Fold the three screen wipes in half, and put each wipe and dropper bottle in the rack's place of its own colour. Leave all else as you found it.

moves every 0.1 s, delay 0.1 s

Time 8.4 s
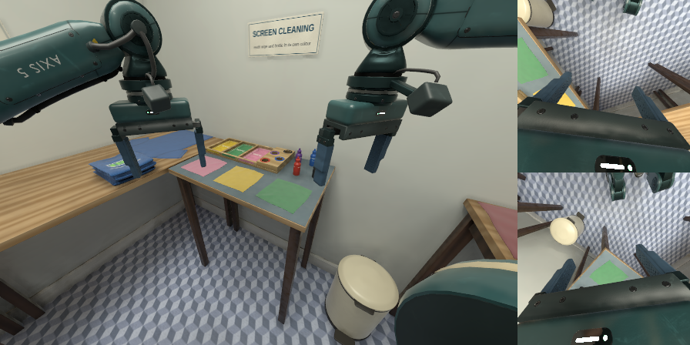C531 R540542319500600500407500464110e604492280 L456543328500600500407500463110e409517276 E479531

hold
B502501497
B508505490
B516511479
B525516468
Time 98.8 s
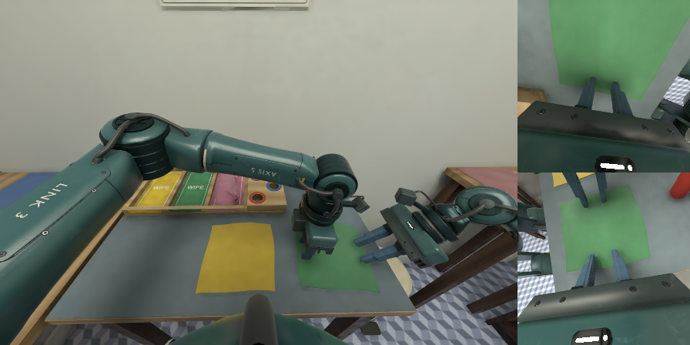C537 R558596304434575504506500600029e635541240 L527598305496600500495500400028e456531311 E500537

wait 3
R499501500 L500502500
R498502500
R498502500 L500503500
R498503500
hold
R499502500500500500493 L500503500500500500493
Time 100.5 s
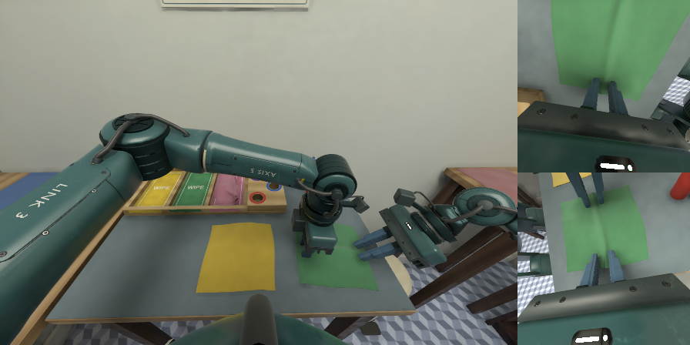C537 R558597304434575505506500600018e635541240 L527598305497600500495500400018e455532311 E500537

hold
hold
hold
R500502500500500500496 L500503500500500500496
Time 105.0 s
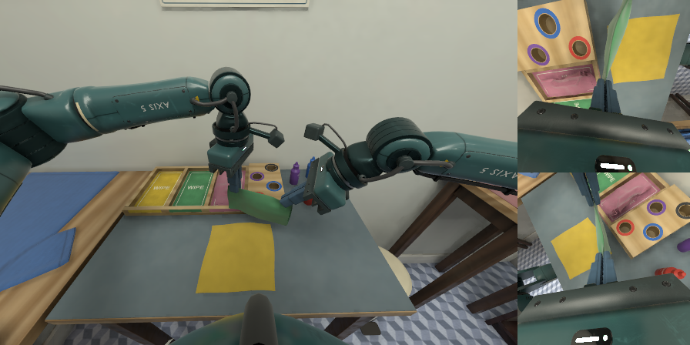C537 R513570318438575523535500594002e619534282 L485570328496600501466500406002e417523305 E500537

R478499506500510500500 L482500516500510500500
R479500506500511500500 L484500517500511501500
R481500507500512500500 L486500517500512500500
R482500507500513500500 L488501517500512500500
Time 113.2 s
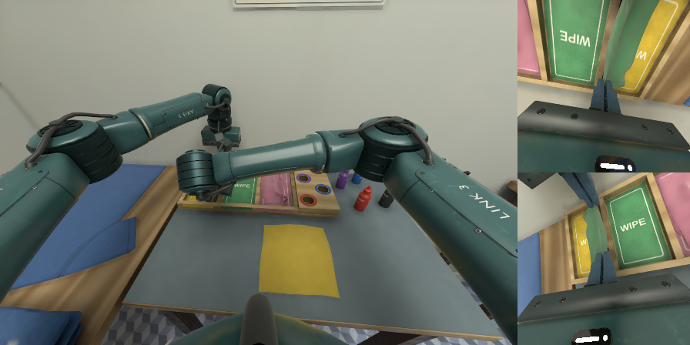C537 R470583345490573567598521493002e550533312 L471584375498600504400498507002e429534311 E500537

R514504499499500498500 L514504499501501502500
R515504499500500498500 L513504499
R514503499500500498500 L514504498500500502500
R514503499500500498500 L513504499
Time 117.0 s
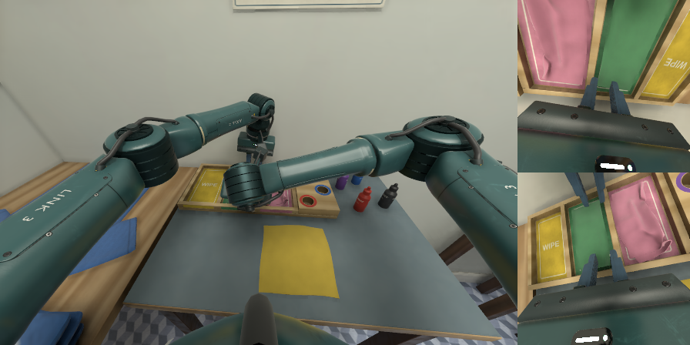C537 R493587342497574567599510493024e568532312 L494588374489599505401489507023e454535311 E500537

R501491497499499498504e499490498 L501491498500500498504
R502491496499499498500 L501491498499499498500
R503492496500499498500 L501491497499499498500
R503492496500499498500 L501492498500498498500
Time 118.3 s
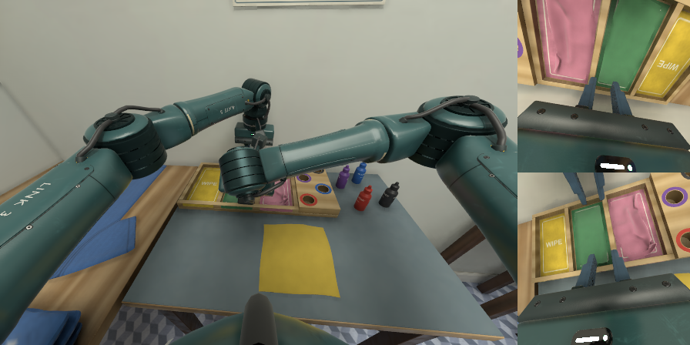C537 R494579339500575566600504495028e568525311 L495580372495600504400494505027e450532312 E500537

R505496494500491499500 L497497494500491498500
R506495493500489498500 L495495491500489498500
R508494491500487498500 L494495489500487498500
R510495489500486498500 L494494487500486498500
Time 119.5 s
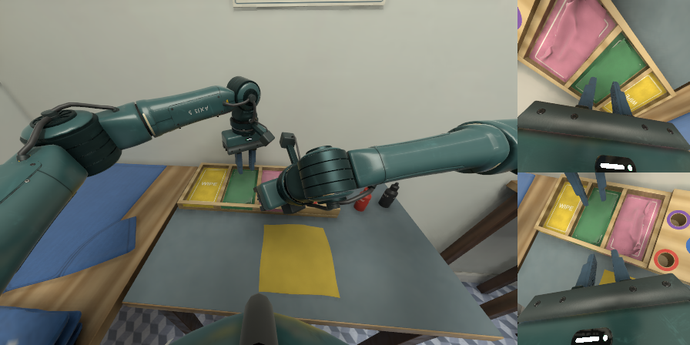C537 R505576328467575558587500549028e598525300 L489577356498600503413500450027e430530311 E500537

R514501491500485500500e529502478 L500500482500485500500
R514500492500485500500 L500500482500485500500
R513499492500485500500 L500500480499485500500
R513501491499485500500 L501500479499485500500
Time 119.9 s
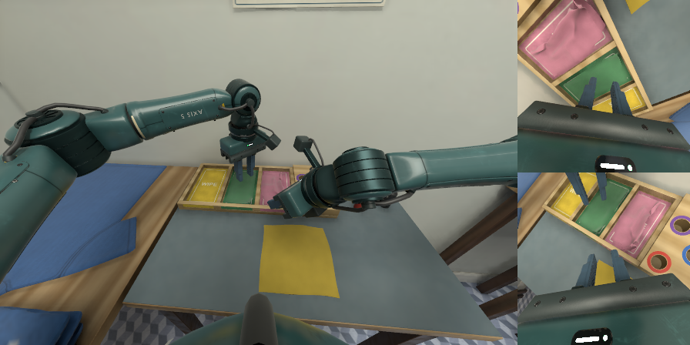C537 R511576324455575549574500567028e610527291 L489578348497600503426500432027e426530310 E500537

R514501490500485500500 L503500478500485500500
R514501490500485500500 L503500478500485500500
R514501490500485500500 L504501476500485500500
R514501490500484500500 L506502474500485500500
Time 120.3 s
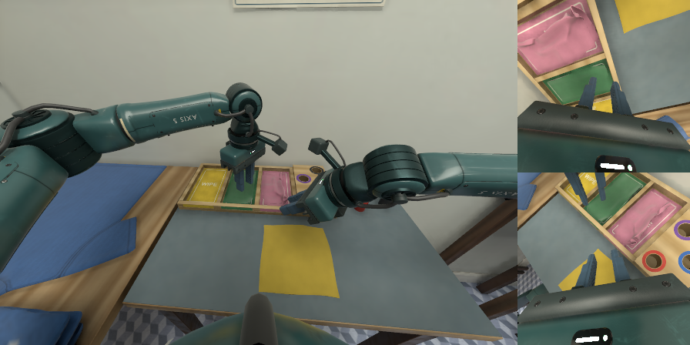C537 R517576320445575538557500582028e620530281 L490578339497600502443500418027e423530309 E500537

R515503489500484500500 L508503473500485500500
R515505488500484499500 L510503472499484500500
R515506487500485500500 L512505471499485500500
R516507487500485500500 L513507471500486500500
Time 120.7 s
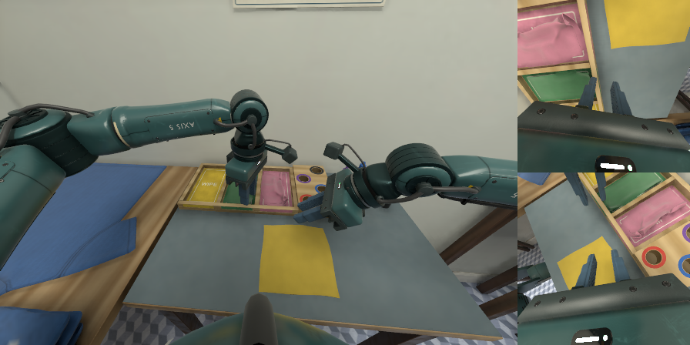C537 R523578315438575525537500593028e626533272 L493579327496600501464500407027e423529309 E500537

R516509486500487500500 L513509471500487500500
R515510485500488500500 L513510473500488500500
R514511485500490500500 L514511475499490500500
R514513485500492499500 L515513477499492500500
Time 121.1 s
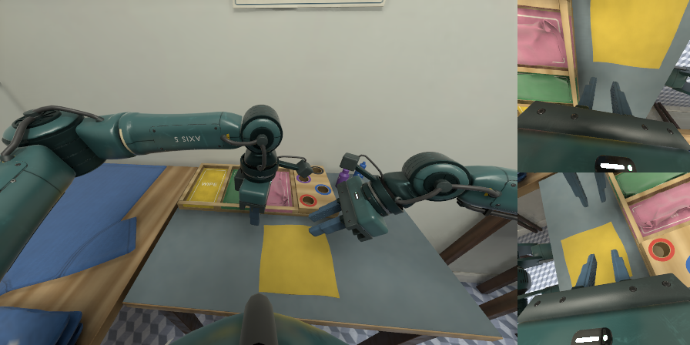C537 R530581309434574512519500598028e630537263 L499582315496600501482500402027e427530310 E500537

R512515485500493499500 L514516479500494500500e514504503
R510516487500494500500 L512517481500495500500
R508513490 L510513486500497499500
R506509493500498500500 L507509491500498499500
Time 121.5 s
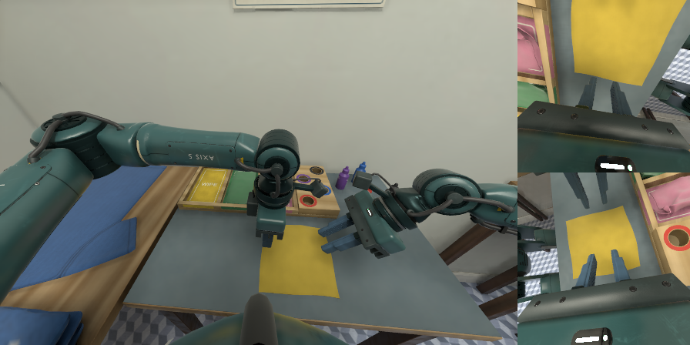C537 R535587303434575505508500600028e632539257 L505589306496600500492500400027e433532311 E500537

R503505497 L503504495
hold
hold
hold
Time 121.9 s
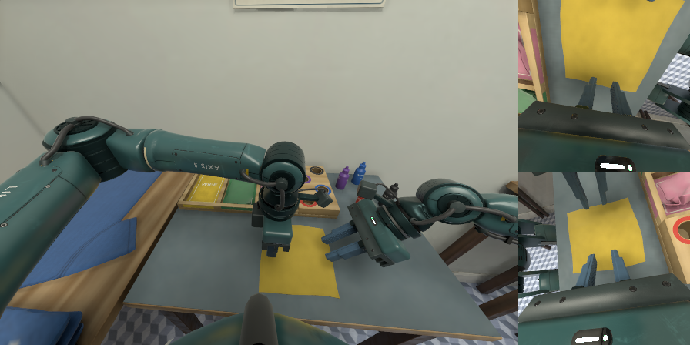C537 R536590301434575504506500600028e633540254 L507591303497600500494500400027e435533312 E500537

R501500500 L500501500
R501502500 L500503500
R501503500 L500504500
R501504500 L500504500
R501503500 L500503499
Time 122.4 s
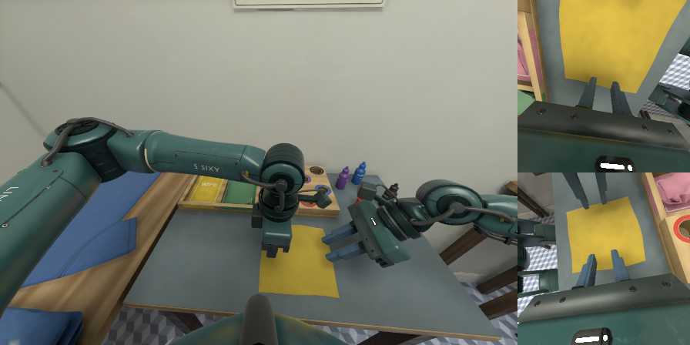C537 R537591301434575504506500600028e633540254 L507592303497600500494500400027e435534312 E500537

R501503500 L500504499
R501503500 L500504500
R501504500500501499500 L500504500
R501504500 L500503500
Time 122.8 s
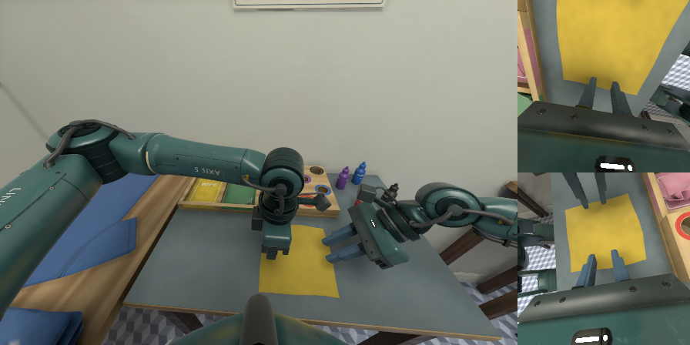C537 R537592301434575504506500600028e633541254 L506594303496600500494500400027e435535312 E500537

R500504500500500500500 L500503500
R500504500 L501504500
R501504500 L501504500
R501503500 L500503500
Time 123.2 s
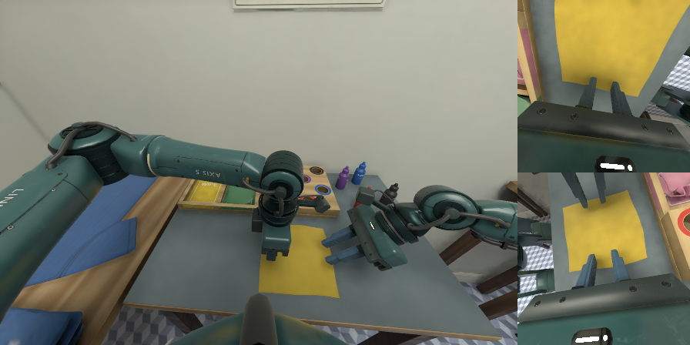C537 R537594301434575505507500600028e633541254 L507595303497600500494500400027e435536312 E500537

R500503500 L500503500
R500504500 L500504500
R500504500 L500503500
R500503499 L500503500
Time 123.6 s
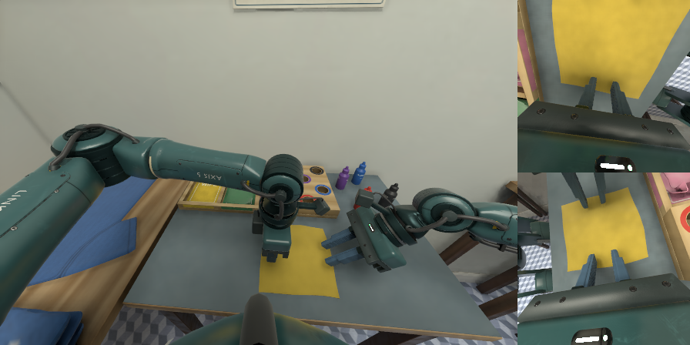C537 R538595301434575505507500600028e633541254 L507597303497600500494500400027e435536312 E500537

R500503499 L500503499
R500504500 L500503499
R500504501 L499503500
R500504501 L499504500
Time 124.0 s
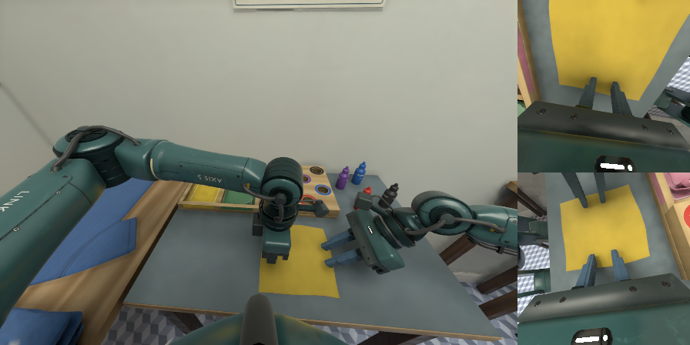C537 R538596301434575505507500600028e633542254 L507598303497600500494500400027e435537312 E500537

R500500500 L500500500
hold
hold
hold
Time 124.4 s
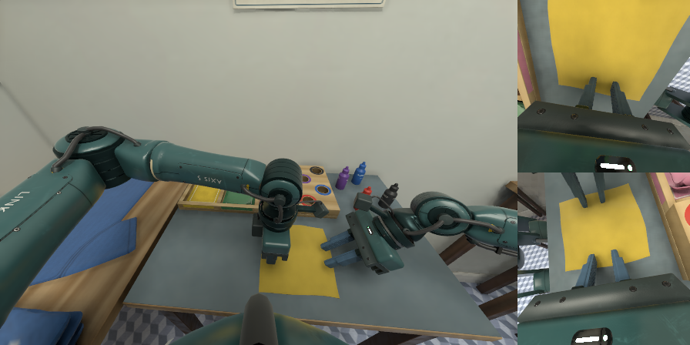C537 R538597301434575505507500600028e633542254 L507598303497600500494500400027e435537312 E500537

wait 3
L500501500
R499501501 L500502500
R499502501 L500503500
R499502500 L500504500
R499502500
R498502500500500500496 L500503500499500501496
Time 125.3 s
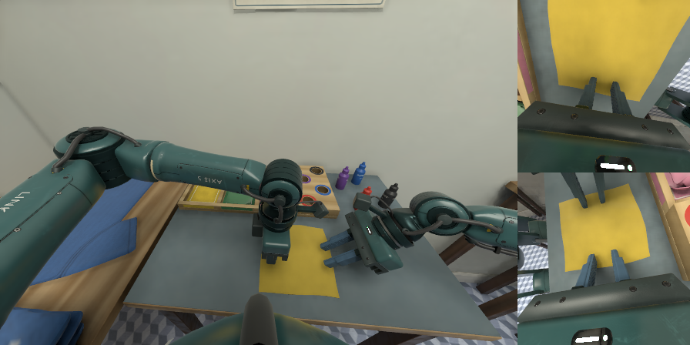C537 R537597302434575505507500600028e633542255 L507599303497600500494500400027e435537312 E500537

hold
R499502500500500500494 L500503500500500500495
hold
hold
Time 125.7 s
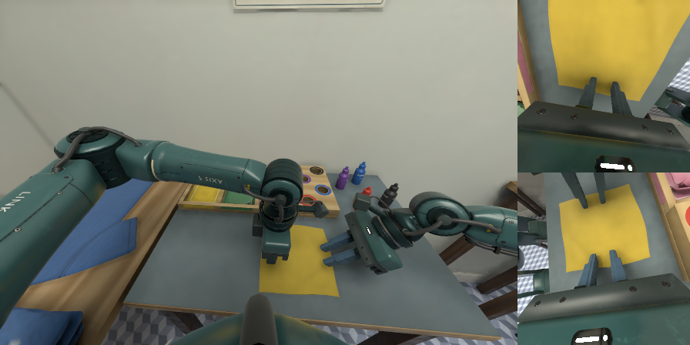C537 R537597301434575505507500600022e633542255 L507599303496600500494500400025e435537312 E500537

R499503501
R499503501500500500496 L500503500500500501496
hold
R500502501 L500503500500500500497
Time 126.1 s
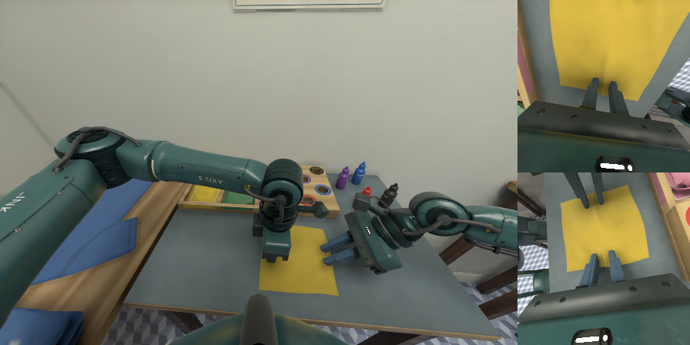C537 R537597302434575505507500600019e633542255 L507599303496600500494500400020e435537312 E500537

hold
R500503501500500500493 L500503501500500500496
hold
R500503501500500499497 L500503501500500500494
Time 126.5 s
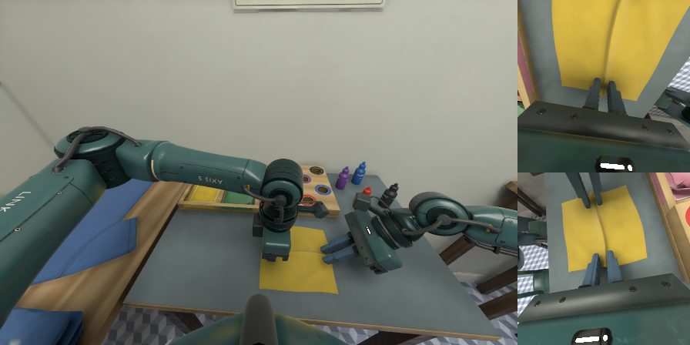C537 R537597302434575505507500600013e633542255 L507599303496600500494500400014e435537312 E500537

R500503501500500499496
hold
hold
hold
R500503500500501500497 L499503500500500501497
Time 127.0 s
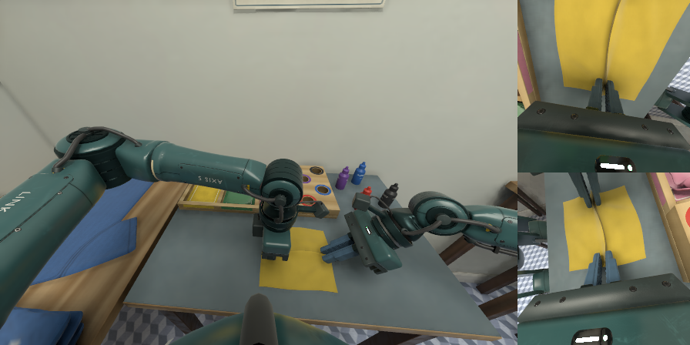C537 R537597302434575505507500600009e633542255 L507599303497600500494500400008e435537312 E500537

hold
R499503500500500500504 L499503500499500500505
R499503500499499499497 L499503500499500500497
hold
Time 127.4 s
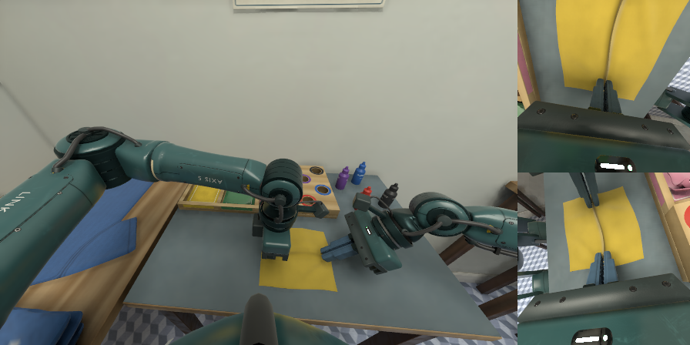C537 R537597302434575505507499600004e633542255 L507599303497600500494499400004e435537312 E500537

R500503500500500500500
hold
hold
hold
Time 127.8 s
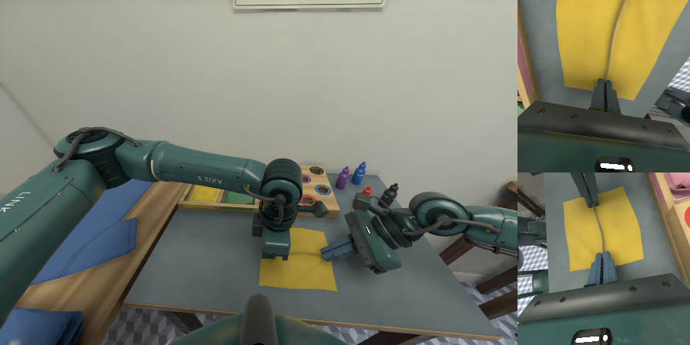C537 R537597302434575505507499600002e633542255 L507599303497600500494500400002e435538312 E500537

R499503500 L499504500
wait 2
R499500500499499499500 L499499501500499501500
R499495500499498499500 L499494501
R498488500 L499487501
R497481500500500500500 L497480502
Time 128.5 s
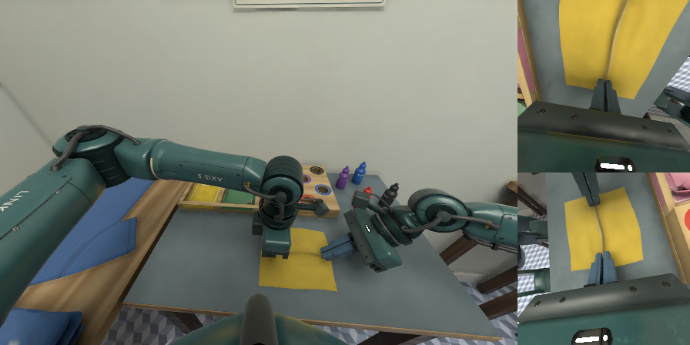C537 R537596302434575503505500600002e633542255 L506597303496600500495499400002e435537312 E500537

R496477501500501500500 L496476504500501500500
R495475503500502500500 L494474505500502500500
R492474504500503500500 L492474507500503500500
R489474505500503501500 L490475508500503501500
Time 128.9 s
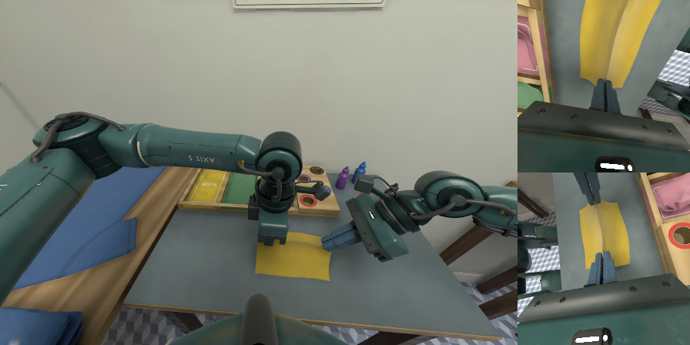C537 R535586302435576505508500600002e632540256 L504586305496600500493500400002e433532311 E500537

R487478506500503500500 L489478510500503501500
R487483507500504500500 L489483511500504500500
R486487509500506500500 L488487513500506500500
R485490509500508501500 L487491515500507500500
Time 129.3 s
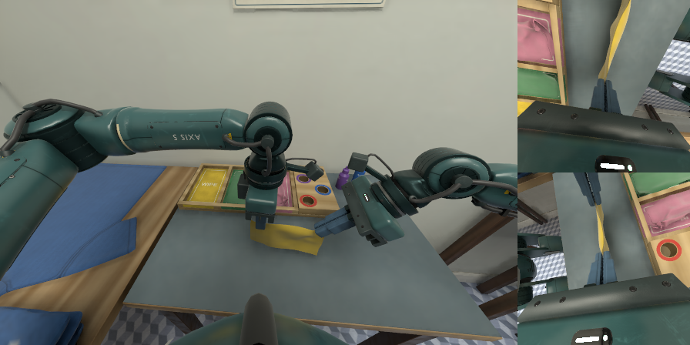C537 R529577305435576508513500599002e631537262 L500578309496600500487500401002e429528310 E500537

R484492509500509501500 L486493518500509500500
R483493509500510500500e491489518 L485493520500511500500
R481494509500511500500 L484494521500512500500
R480496510501512500500 L484495521500512500500
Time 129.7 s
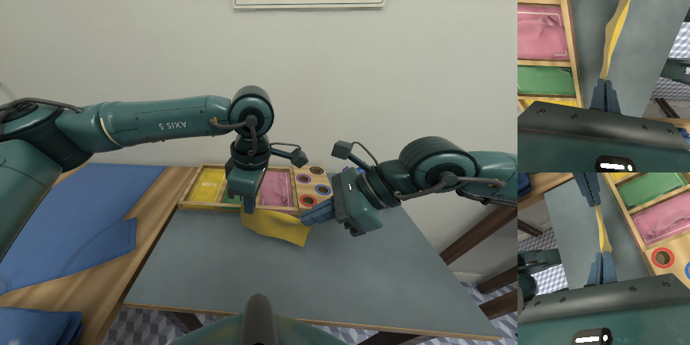C537 R522573309437575517527500596002e627534269 L493574317496600501473499404002e423527308 E500537

R480497510500513500500 L484496522500512500500
R480497510500514500500 L485497523500512501500
R480498511500513500500 L486498522500512501500
R480499511500512501500 L487499521500512500500
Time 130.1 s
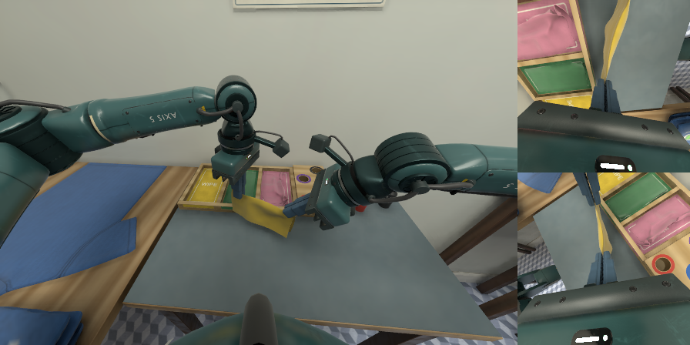C537 R514572313441575529544500590002e621529279 L487573327495600501456499410002e418528307 E500537

R480499511500512501500 L487499521501512500500
R480499510500512500500 L487500521501512500500
R480499509499513501500e473489523 L487500520500512500500
R480499509498513501500 L487499520500512500500
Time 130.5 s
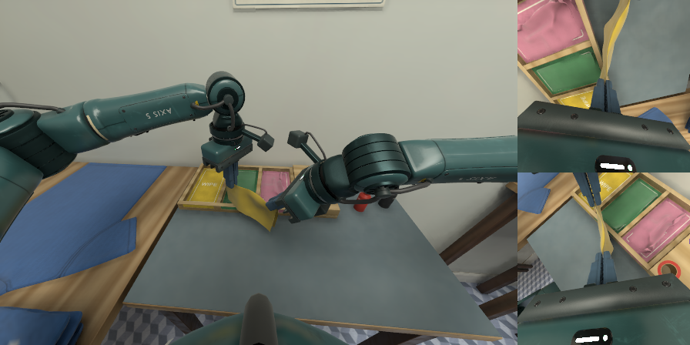C537 R505572318447575539559500581002e611526290 L481572335496600502441499419002e416529306 E500537

R480499509498513502500 L487499520500513500500
R480500510498512502500 L488499519500513500500
R479500510498512502500 L489499519500513500500
R479500510498513502500 L489500518500512500500
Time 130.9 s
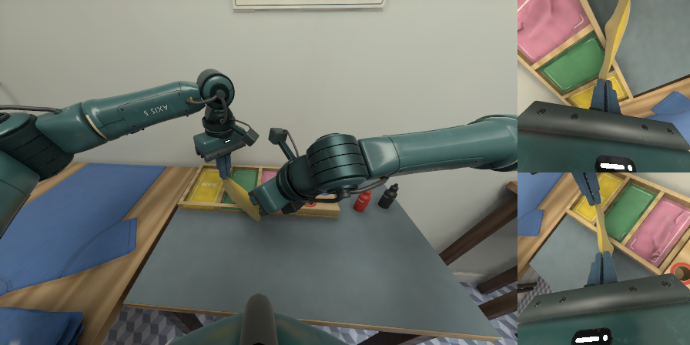C537 R496572322453575545573504568002e599523299 L476572344497600502427499432002e414530306 E500537

R478501509499513503500 L488500518500512500500
R478501510499512503500e469497513 L488500518501512500500
R478501510498512503500 L488500517501512500500
R478500510498512503500 L488500517500512500500
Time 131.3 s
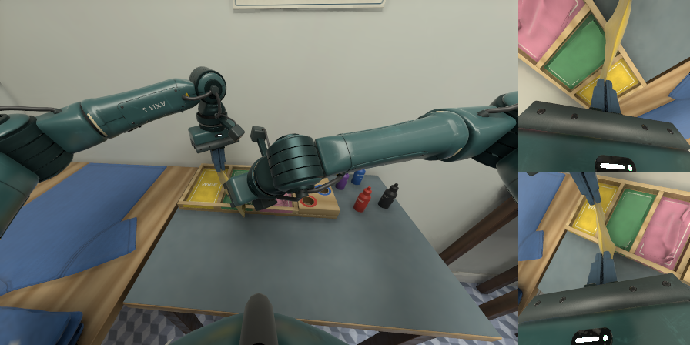C537 R487572326459575552584509554002e586522305 L471572352497600503416499446002e414530306 E500537

R477500510499511503500 L487500517500511500500
R476500511499511503500 L486501517500511500500
R476499511498511504500 L485500516500511500500
R476499511498511504500 L486499515500511500500
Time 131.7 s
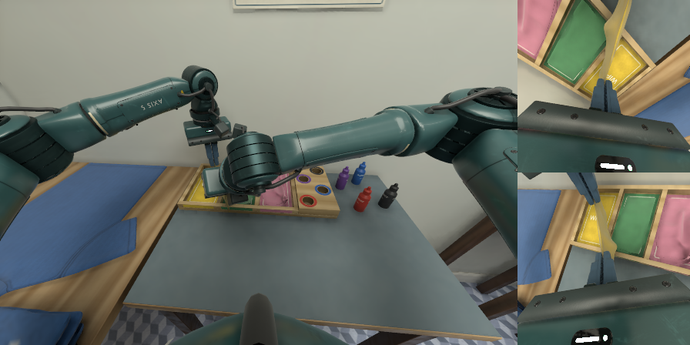C537 R477572331465574557591514538002e572523309 L465572359498600503408499461002e414531306 E500537

R476499512499511504500e470500503 L487499515501511501500
R475500512499510505500 L487500515501511501500
R475500512499510505500 L485500514500510500500
R475500512499510505500 L485500514500510500500
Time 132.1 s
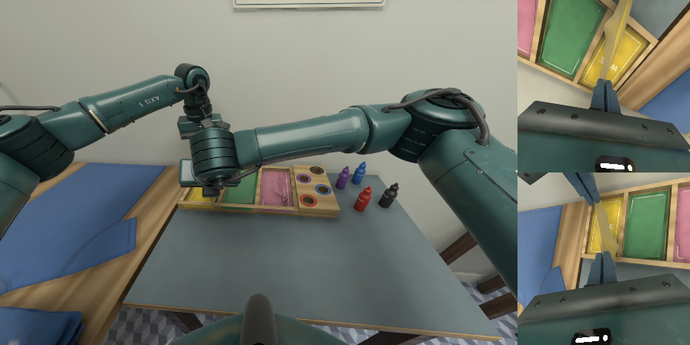C537 R466571336469574560595521523002e560523311 L459572365498600504403499476002e414530306 E500537

R475501510499510506500 L484501513500510500500
R476501509500510506500 L484501513500510500500
R475500509500509506500 L483501512500509500500
R473501509500508507500 L482501511500508500500
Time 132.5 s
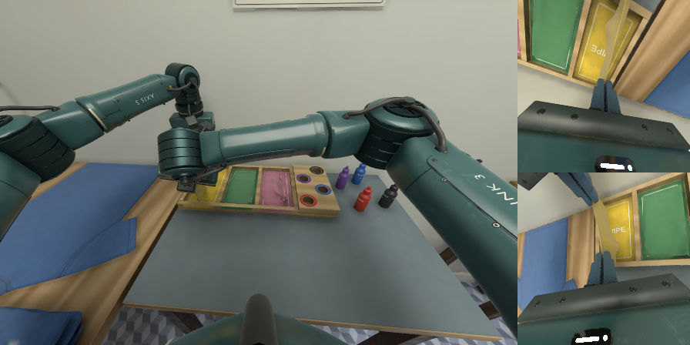C537 R456572340472572564595529509002e548526311 L452572371499600503400499490002e414531306 E500537

R471502509500508508500 L480502510501508500500
R469503508500508508500 L479503509501509500500
R470505507500507509500 L479505509500508500500
R474507507501506508500 L480507509500506501500
